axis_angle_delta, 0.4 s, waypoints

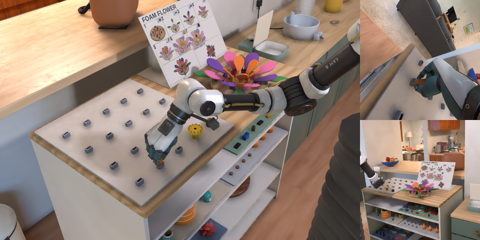R 508 -396 43, 14 -24 -96, 86 50 0, 3, tips 15 33 124, 17 58 125, 7 44 68, -10 40 60, -21 40 54. Base. Camera 718 381 774, -27 -76 -59, -94 35 -2

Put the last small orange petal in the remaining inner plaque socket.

position: 0.0 0.0 0.2; rotation: -0.24 0.10 0.96 0.4; gripper: 0.0; thumb: 0.2 1.8 -0.7; index: 0.2 -1.6 -0.7; middle: 0.0 0.0 -0.4; ring: 0.0 0.0 -0.1; little: 0.0 0.1 -0.3
base: 0.0 0.0 0.0
